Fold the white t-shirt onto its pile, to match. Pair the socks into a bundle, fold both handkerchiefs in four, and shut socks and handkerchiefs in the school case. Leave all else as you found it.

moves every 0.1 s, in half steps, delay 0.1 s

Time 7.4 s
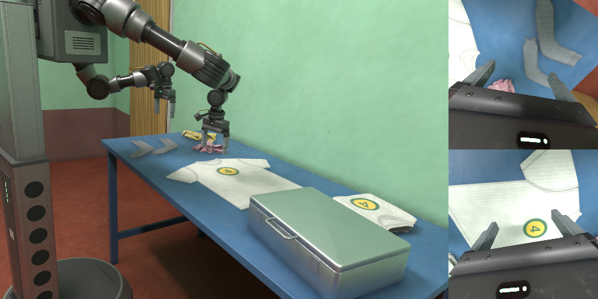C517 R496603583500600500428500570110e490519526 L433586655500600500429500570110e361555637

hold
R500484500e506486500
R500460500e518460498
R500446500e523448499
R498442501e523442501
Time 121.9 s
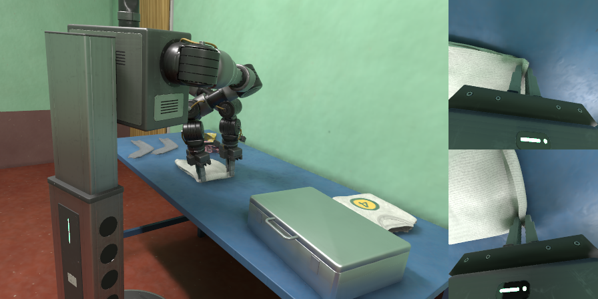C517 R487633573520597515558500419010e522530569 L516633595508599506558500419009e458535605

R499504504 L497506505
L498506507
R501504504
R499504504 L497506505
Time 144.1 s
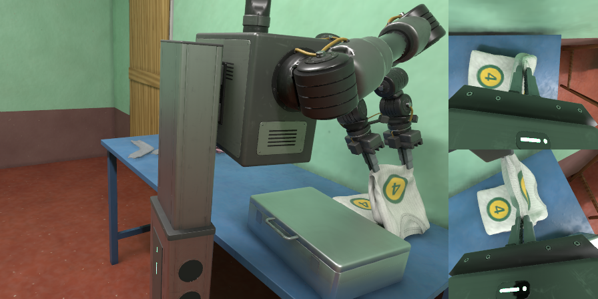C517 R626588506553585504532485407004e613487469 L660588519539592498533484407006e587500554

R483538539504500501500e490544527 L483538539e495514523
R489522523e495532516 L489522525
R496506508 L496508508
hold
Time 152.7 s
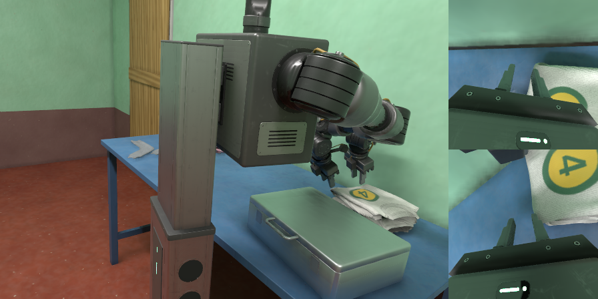C517 R608616549543580541542523412034e612542471 L641616563529588537540524412035e582519568

R494458496 L494458496
R494460494 L496460495500500500504
R496462493500500500505 L494466496
R496464489498500501504e508466504 L496468493498500501506
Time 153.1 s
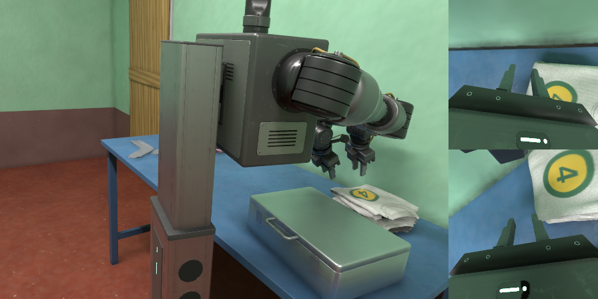C517 R607606548543580541542523412034e613536471 L640606562529588537540524412033e581511570

R498468480e508448506 L495472491
R498466473496500501504e509444503 L498470488496500501500
R499466466492502503500e511446501 L499472484496500499500
R500466462492502503504e508442499 L500472481496500499504
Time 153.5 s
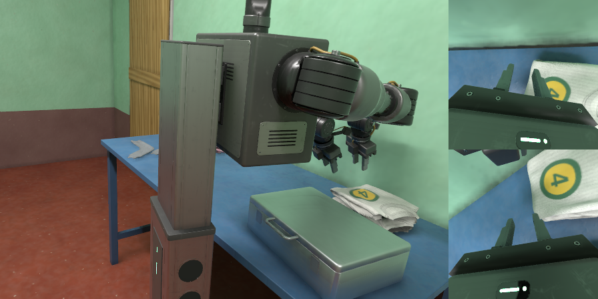C517 R606598544542581540542522412038e615525472 L639600560528589535540522411039e581507570

R501468453491502503500e511428496 L499472479494502500500
R504468448488502502507e509422495 L501472479492502501500e499490503
R505466444488502502500e508418491 L501474477492502501500e496480501
R505466437487502504500e506412485 L502474474490502501504e497478499
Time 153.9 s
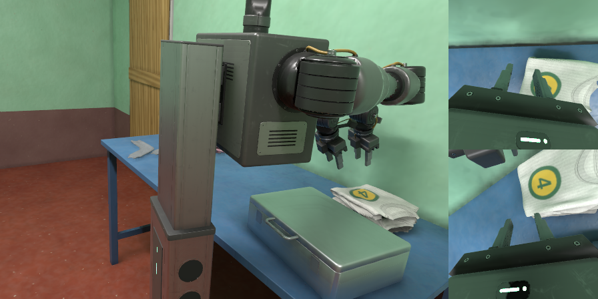C517 R607591534542584534540516410045e617509471 L640594555529591530539518410043e580503571

R505466431487502504500e503412482 L503474472490502501500
R504466429486502502505e496410482 L503476470490500501503
R505466427484504503500e496408476 L502476468489500499500
R506470429485504505500e494418475 L503478470489502499500
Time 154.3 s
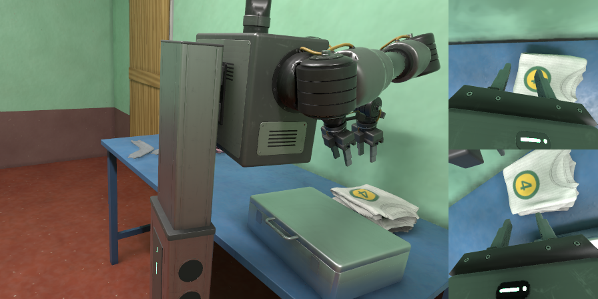C517 R607585521541587527539510408050e618495468 L640589550528593524538512408050e580500571

R504482454489502504500e494448483 L503486482
R501494483
hold
hold
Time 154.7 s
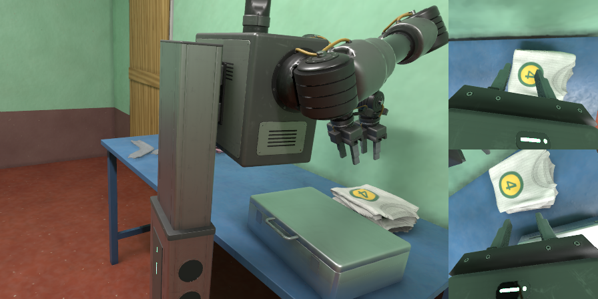C517 R608581511539590519537504407050e616484464 L640586546529594520537508408050e579498570

hold
hold
L499500496
L499500496
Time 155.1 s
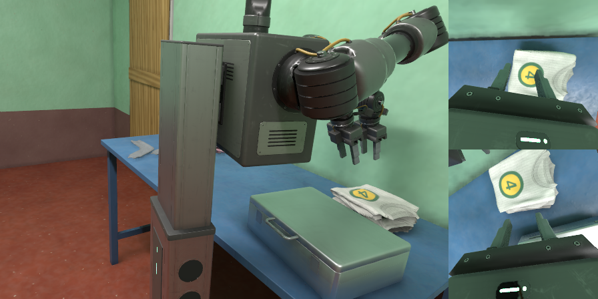C517 R608581512539590519537503407050e616484464 L640586546529594520538508408050e579498570

hold
hold
hold
B494500500
B482500500
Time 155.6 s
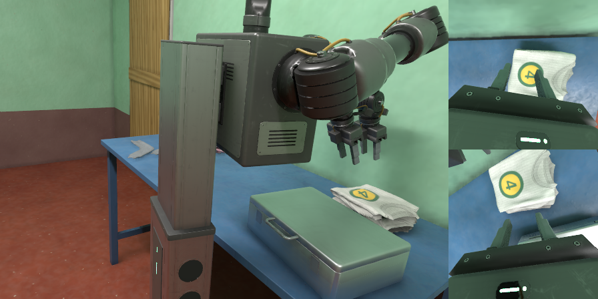C517 R608581512539590519537503407050e616484464 L640586546529594520538508408050e579498570

B470500500
B459500501
B450500501
B442500500
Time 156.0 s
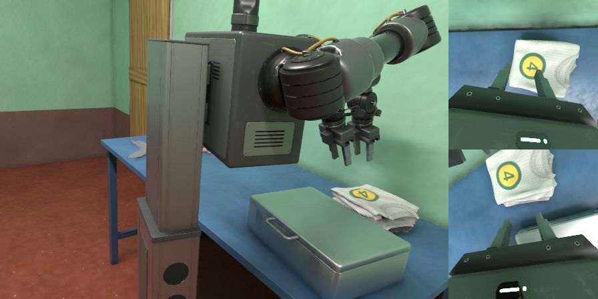C517 R598581507539590519537503407050e606484460 L630587542528594519538508408050e569498566

B438500500
B436500501
B436500501
B439500500
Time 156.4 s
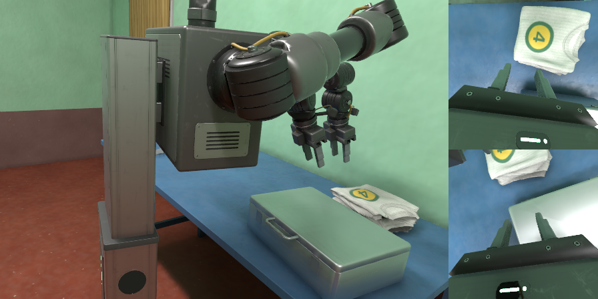C517 R573581497539590519537503407050e582484450 L605586531529594520538508408050e544498556

B445500500
B452500500
B462500500
B475500500
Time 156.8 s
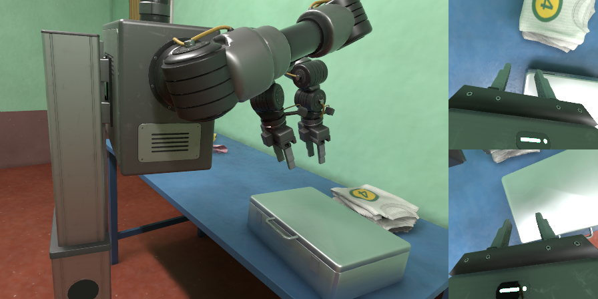C517 R550581487539590519537503407050e559484440 L582586522529594520538508408050e522498546

B487500501
hold
hold
hold
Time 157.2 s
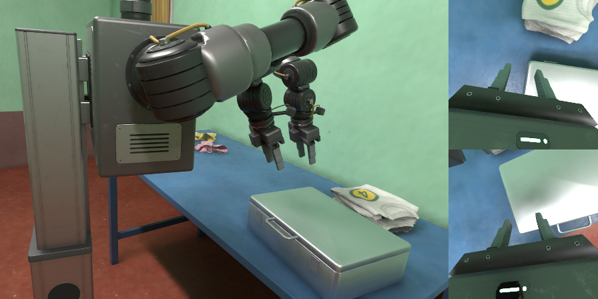C517 R544581485539590519538503407050e553484438 L576586519529594520538508408050e515498544

hold
hold
hold
hold
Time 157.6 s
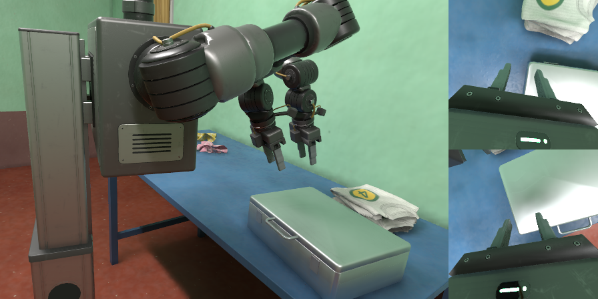C517 R544581485539590519537503407050e553484438 L576586519529594520538508408050e515498544

hold
R500496500 L500496500
R499482498e500484500 L499482498e500484500
R497466499e500466500 L497466499e500466500
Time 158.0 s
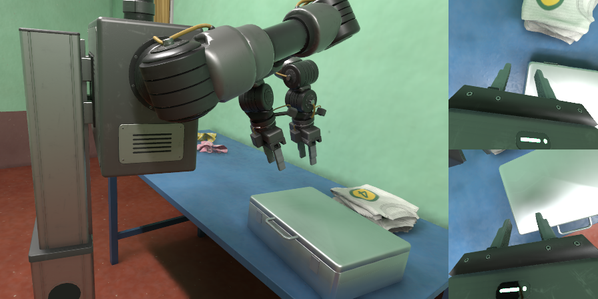C517 R545581485539590519537503407050e553484438 L577586519529594520538508408050e515498544

R498454501e500454500 L500452500e500454500
R500446500e499450498 L500446500e498450501
R500448500e501450496 L500448500e498452501
R500456500e499458498 L500456500e500458500
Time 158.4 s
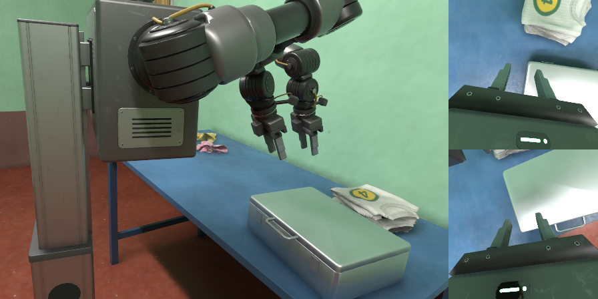C517 R544571485539590519537503407050e553475437 L576577519529594520538508408050e515489544

R500462500e500462500 L500462500e500462500
R500462500e500462500 L500462500e500460500
R500464500e500464500 L498464501e500462500
R500466500e501466502 L500464500e500464500
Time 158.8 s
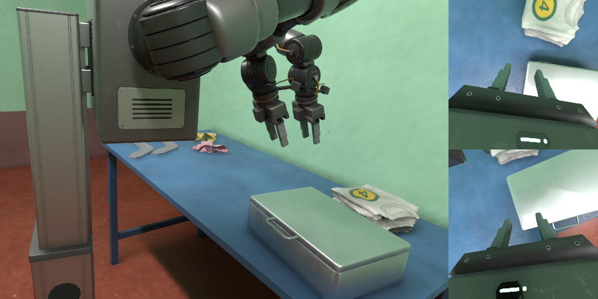C517 R544562485539590519537503407050e553466437 L577568519529594520538508408050e515481544

R500468500e501466504 L500468500e502466499
R500480500e501476504 L499480498e502474499
Le502490499
L500500500
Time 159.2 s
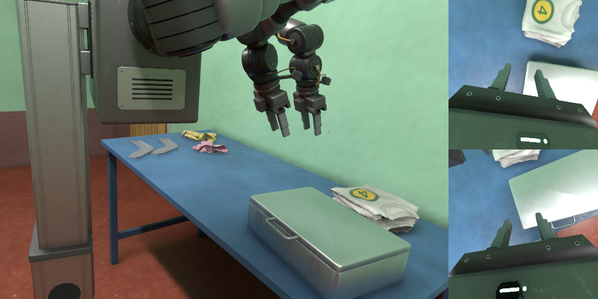C517 R544556485539590519537503407050e553459438 L576561519529594520538508408050e515473544

R500498500
hold
hold
R504510482505512503497 L479504507496492499500
